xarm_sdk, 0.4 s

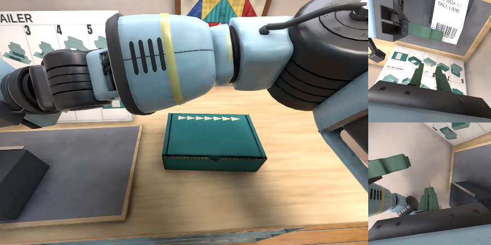R 429 337 1034, 3 98 -18, 19 -18 -96, 0. L 497 339 1082, 20 0 -98, -1 100 0, 30. Base. Head -3 46. Camera 233 -4 1181, 70 -4 -72, -5 -100 0
right.set_servo_cartesian([428.5, 337.4, 1034.1, -100.7, -11.3, 0.6])
right.set_gripper_position(3)
left.set_servo_cartesian([496.7, 339.3, 1082.2, -179.9, 11.6, -179.3])
left.set_gripper_position(231)
base.move(0.0, 0.0, 0.0)
head.move(-2.9, 45.8)

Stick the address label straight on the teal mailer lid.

right.set_servo_cartesian([427.5, 337.8, 1033.9, -100.7, -11.3, 0.6])
right.set_gripper_position(18)
left.set_servo_cartesian([496.4, 339.4, 1082.0, -179.9, 11.6, -179.3])
base.move(-0.1, 0.0, 0.0)
